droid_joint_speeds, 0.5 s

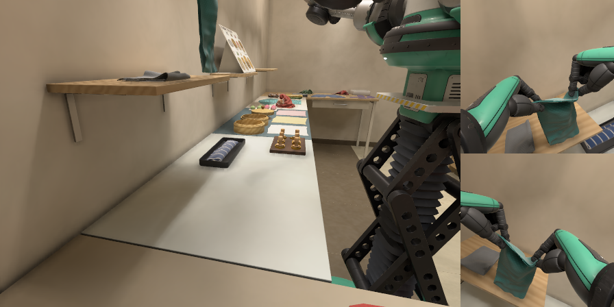R joints 106 52 -76 97 72 -64 60, 581 -153 629, 33 36 -87, 94 -9 32, 0, tips 4 41 123, 18 44 123, 6 45 63, -10 43 56, -22 42 51. L joints 86 9 -44 76 48 -77 45, 594 -65 635, 21 -44 -87, -94 17 -31, 0, tips 16 -40 126, 18 -54 126, 6 -45 62, -10 -43 56, -22 -41 51. Torso joints 430. Base. Camera 426 741 406, 12 -94 -33, -99 -12 0

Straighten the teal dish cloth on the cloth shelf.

[-0.09, -0.04, -0.03, -0.09, -0.05, 0.11, -0.04, 1.00, 0.000, 0.000, 0.000, 0.000, 0.000, 0.000, 0.000, 0.000, 0.000, 0.000, 0.000, 0.000, 0.000, 0.000, 0.000, -0.04, -0.04, -0.02, -0.13, -0.03, 0.12, -0.07, 1.00, 0.000, 0.000, 0.000, 0.000, 0.000, 0.000, 0.000, 0.000, 0.000, 0.000, 0.000, 0.000, 0.000, 0.000, 0.000, 0.000, 0.000, 0.000, 0.000]
